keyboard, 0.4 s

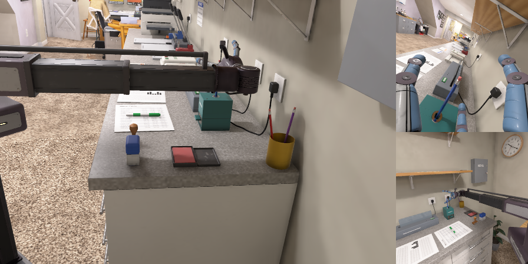R 98 249 1163, -25 2 97, 97 6 25, 142, tips 0 -82 146, 71 41 146, -71 41 147. Camera 1409, 3 41 91, 100 -6 0

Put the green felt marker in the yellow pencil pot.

> r44 i1
